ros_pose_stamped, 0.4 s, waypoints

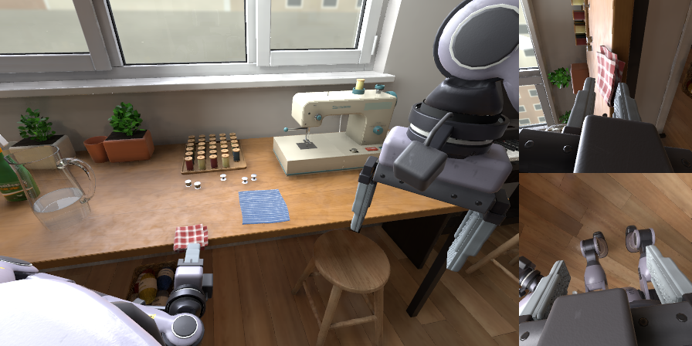R 403 27 1015, 0 0 -100, 0 -100 0, 94. L 357 395 772, 70 69 -21, -27 -2 -96, 26. Camera 132 51 1230, 70 48 -52, 57 -82 0
right_pose: {position: {x: 0.4026, y: 0.0268, z: 1.0147}, orientation: {x: -1.000, y: 0.000, z: 0.000, w: 0.000}}
right_gripper: {position: 0.0940}
left_pose: {position: {x: 0.3571, y: 0.3954, z: 0.7718}, orientation: {x: -0.687, y: 0.362, z: -0.192, w: 0.600}}
left_gripper: {position: 0.0257}

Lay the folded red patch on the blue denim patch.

right_pose: {position: {x: 0.4027, y: 0.0268, z: 1.0147}, orientation: {x: -1.000, y: 0.000, z: 0.000, w: 0.000}}
left_pose: {position: {x: 0.3605, y: 0.3988, z: 0.7563}, orientation: {x: -0.665, y: 0.281, z: -0.268, w: 0.638}}
